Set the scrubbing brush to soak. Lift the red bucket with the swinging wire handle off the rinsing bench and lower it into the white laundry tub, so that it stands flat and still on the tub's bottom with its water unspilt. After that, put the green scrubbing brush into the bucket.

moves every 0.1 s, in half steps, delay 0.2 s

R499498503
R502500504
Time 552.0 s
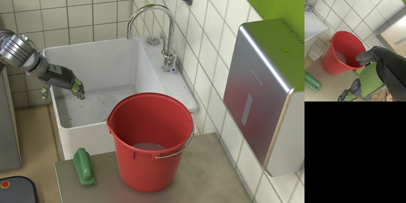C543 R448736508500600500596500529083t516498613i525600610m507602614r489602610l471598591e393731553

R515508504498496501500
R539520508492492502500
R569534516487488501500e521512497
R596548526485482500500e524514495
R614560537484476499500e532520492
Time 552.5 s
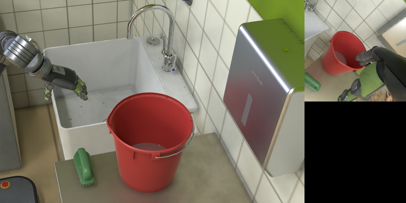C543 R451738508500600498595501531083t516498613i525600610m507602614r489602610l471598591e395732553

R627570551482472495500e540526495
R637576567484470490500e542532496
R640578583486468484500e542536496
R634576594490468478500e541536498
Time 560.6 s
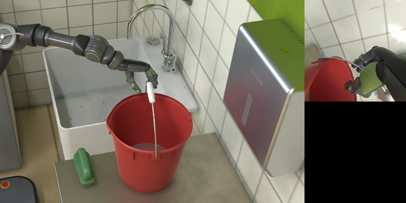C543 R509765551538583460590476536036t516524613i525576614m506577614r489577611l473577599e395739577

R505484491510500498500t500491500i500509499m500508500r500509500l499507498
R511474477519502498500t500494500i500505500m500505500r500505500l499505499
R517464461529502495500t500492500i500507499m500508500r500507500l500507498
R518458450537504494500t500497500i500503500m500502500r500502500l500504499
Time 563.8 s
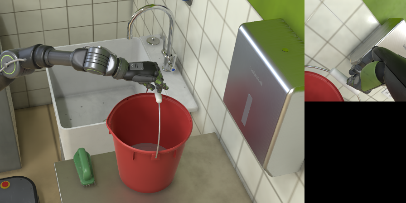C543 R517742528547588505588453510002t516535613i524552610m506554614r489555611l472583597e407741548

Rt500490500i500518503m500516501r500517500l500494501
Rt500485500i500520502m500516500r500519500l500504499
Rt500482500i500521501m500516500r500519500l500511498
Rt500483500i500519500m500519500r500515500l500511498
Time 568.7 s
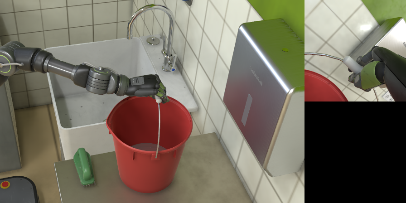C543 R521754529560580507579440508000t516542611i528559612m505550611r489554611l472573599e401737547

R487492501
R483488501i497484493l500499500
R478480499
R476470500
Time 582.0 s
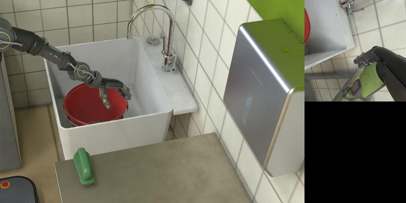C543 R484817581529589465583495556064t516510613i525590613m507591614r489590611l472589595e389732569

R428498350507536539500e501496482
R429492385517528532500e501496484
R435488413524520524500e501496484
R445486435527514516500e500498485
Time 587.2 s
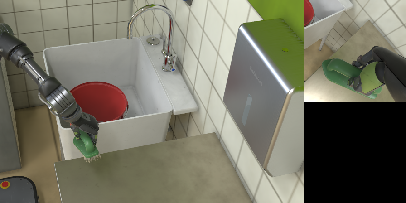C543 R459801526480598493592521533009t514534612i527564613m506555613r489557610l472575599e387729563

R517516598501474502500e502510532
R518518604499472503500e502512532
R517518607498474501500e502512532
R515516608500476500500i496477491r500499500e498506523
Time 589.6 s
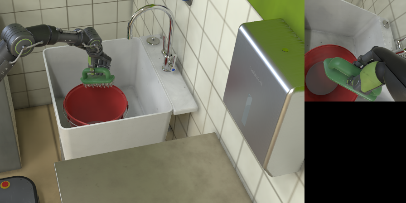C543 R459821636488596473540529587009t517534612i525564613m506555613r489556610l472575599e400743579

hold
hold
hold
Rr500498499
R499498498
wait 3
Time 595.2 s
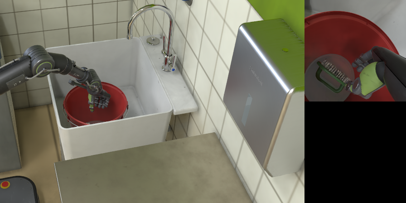C543 R458870636488596474541529587038t516524613i525578614m507578614r489579611l473578598e414770586

R499386498t500494500i500505499m500505500r500505500l500505499e468436488
R499388498t500497500i500503500m500503500r500503500l500503499
R497392499t500494500i500506499m500505500r500506500l500505498
R498398501t500497500i500503500r500503500l500503499
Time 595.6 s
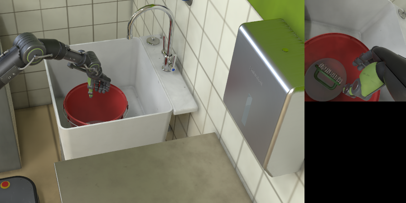C543 R458848636488596474540529587050t516517613i525583613m507583614r489584611l472583597e408755584

R498422501t500496500i500503499m500504500r500504500l500504499
R498448501
R500474500
hold
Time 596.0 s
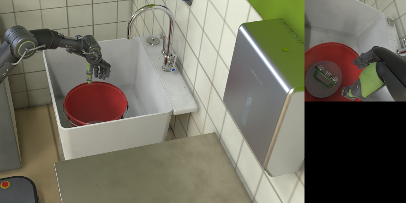C543 R458829636488596474540529587058t516513613i525586613m507588614r489588611l472588595e402746581

hold
hold
hold
hold
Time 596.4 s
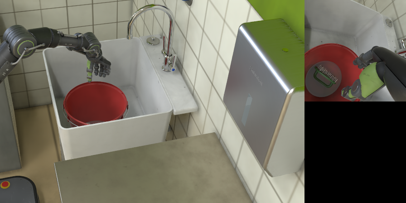C543 R458827636488596474540529587059t516512613i525585613m507589614r489589611l472588595e401745580

hold
hold
hold
hold
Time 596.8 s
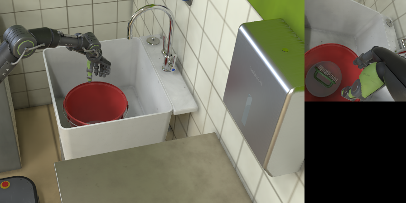C543 R458827636488596474540529587059t516512613i525585613m507589614r489589611l472588595e401745580

hold
hold
hold
hold
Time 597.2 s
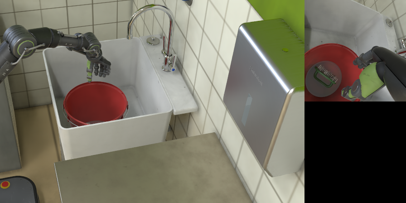C543 R458828636488596474540529587059t516512613i525585613m507589614r489589611l472588595e401745580

hold
hold
hold
hold
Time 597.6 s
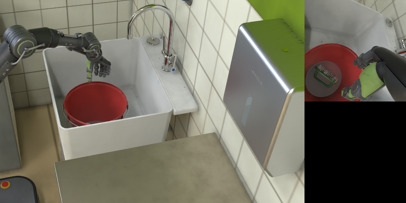C543 R458828636488596474540529587059t516512613i525585613m507589614r489589611l472588595e401745580

hold
hold
hold
hold
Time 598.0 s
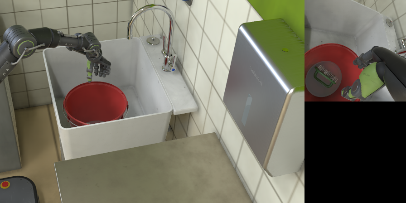C543 R458828636488596474540529587059t516512613i525585613m507589614r489589611l472588595e401745580

done
